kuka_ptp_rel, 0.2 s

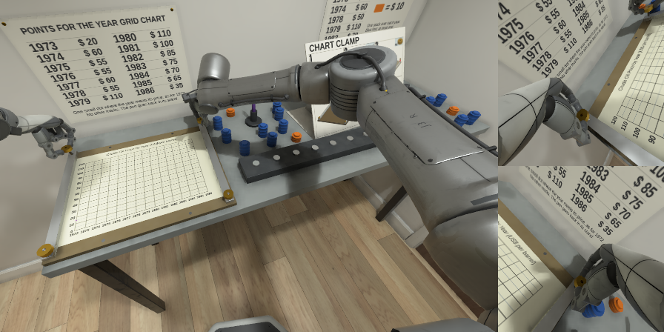R joints 90 25 -90 75 66 -47 53, 775 85 822, 0 0 -100, 87 49 0, 10, tips 17 32 121, 19 68 123, 7 48 68, -11 47 60. L joints 77 87 -94 99 88 -30 17, 676 487 823, 0 -1 -100, -96 27 0, 10, tips 17 -32 122, 18 -69 124, 7 -48 69, -11 -47 60. Torso joints 578. Base. Camera 135 -7 1275, 67 -8 -74, -12 -99 0

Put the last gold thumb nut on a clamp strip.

R: PTP_REL {A1 -0.18, A2 -0.13, A3 -0.03, A4 -0.28, A5 -0.06, A6 0.15, A7 -0.13}
R: GRIP(0.0)
L: PTP_REL {A1 -0.23, A2 -0.29, A3 -0.01, A4 -0.33, A5 -0.04, A6 0.21, A7 -0.06}
L: GRIP(0.0)
